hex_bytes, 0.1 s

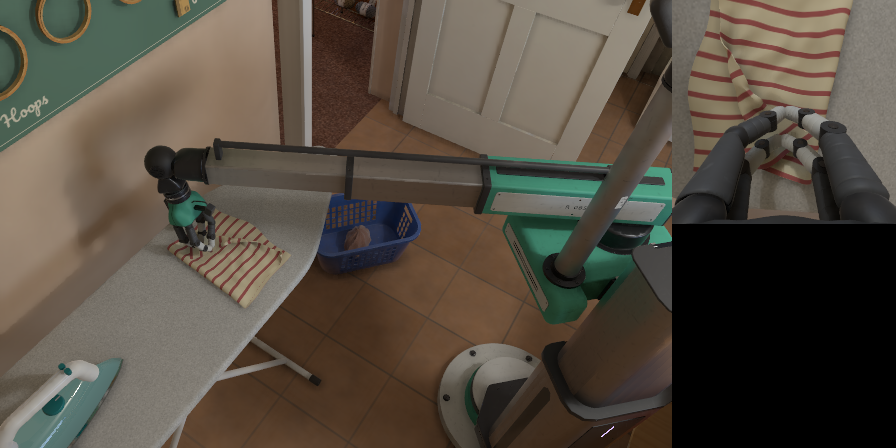R -288 1137 817, 25 95 -19, -41 -7 -91, 0, tips 19 -4 148, 18 7 149, -18 1 147, -18 -8 147. Camera 2054, 3 79 61, 100 -3 0

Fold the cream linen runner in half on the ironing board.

800800800800800800FFF800800800800800800800800800800800800
